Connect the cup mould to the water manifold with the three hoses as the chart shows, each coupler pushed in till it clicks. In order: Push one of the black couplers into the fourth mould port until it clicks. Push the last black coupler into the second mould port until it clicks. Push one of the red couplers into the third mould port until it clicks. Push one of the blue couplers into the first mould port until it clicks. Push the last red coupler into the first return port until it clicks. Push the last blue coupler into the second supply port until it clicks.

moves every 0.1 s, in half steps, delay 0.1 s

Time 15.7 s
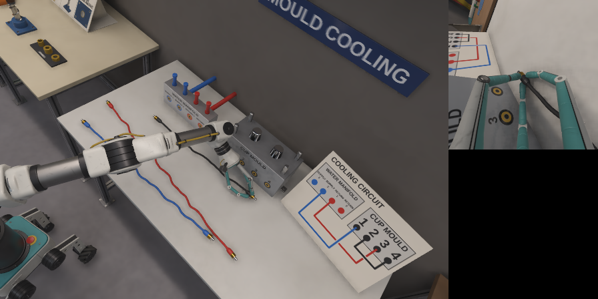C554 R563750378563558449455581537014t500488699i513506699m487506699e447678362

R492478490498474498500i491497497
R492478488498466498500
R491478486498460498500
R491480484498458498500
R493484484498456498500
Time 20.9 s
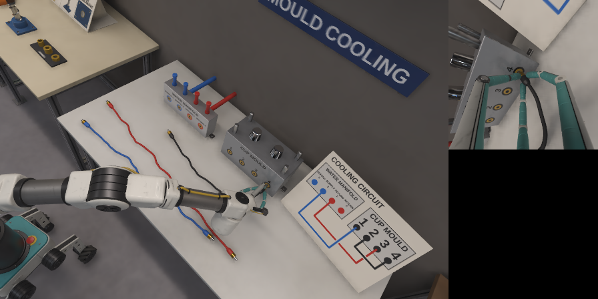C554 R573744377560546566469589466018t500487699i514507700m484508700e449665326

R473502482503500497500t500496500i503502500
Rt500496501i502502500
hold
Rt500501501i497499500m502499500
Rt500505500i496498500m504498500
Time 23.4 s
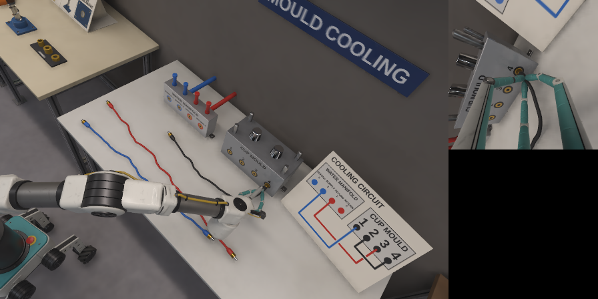C554 R572743376560544566470590467004t500497699i507507700m491509700e449665326

R482504488
R484502490
Rt500510497i487492495m513491495
Rt500512496i486492494m514491494
Rt500513495i484491493m516491493
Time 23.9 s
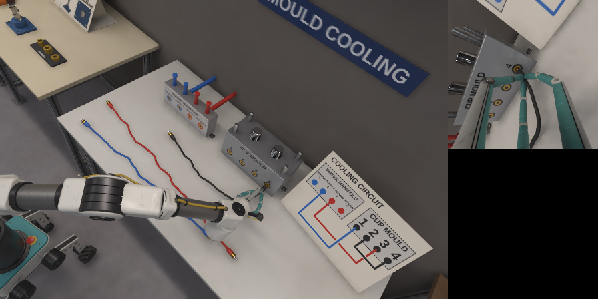C554 R571743375561544567471590468004t500495700i508504701m490505701e449664323

Rt500514494i483491492m517490492
Ri483490492
R493496496t500507496i490494494m511494494
R495494497t500494499i502501498m499500498
R493488496t500485500i510507499m491505499
R491480494t500484501i511508500m490507500
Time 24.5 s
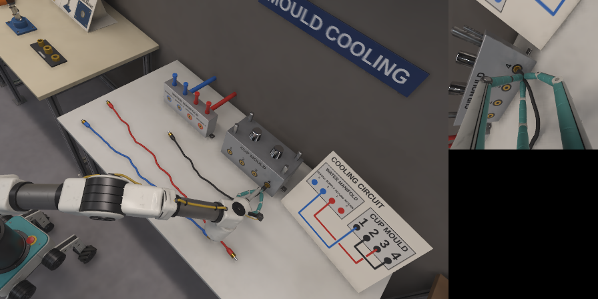C554 R571743375561544566471590467011t500488699i510505699m488506699e448663323

R486466491m491507500
R480456489t500497500m497503500
R459444491500498500500i501500500m500501500
R436434494500492500500t500498500i502501500m499501500e469442473
R413436504500484502500t500494500i505503500m495502500
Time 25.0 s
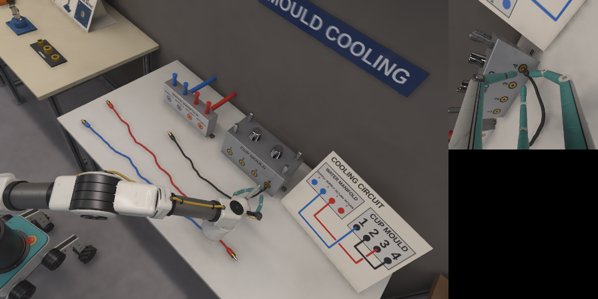C554 R565734373560544567471590467033t500477700i520511700m480512699e444653320

R399450513497474503500
R400468525495466503500
R406478535495460503500
R411486540495458503500
R417488543495458503500
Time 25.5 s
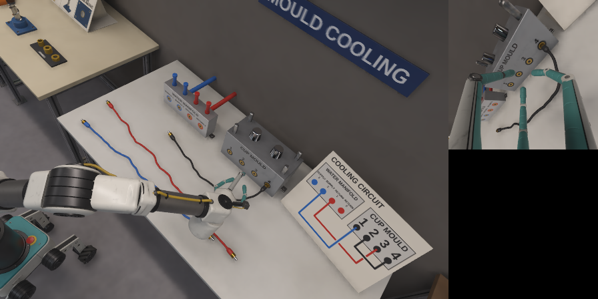C554 R544727380541547578479588458044t500472700i524514700m475514699e437643317

R418488548495458503500
R421486550495458503500
R423488553496456501500
R424490555496456501500
R428494558496458501500
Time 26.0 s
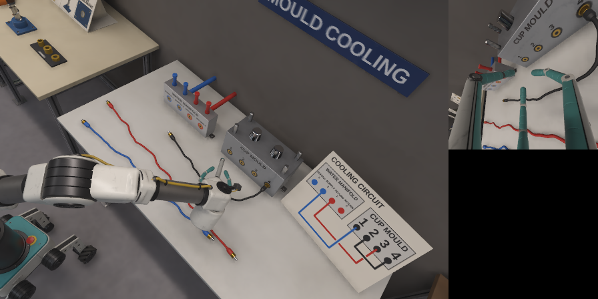C554 R525726391514550585492587450044t500472700i524514700m475514699e436641322

R431498565496458501500
R432500567496458501500
R434502569494458501500
R432506569494458499500
R429508571496458499500
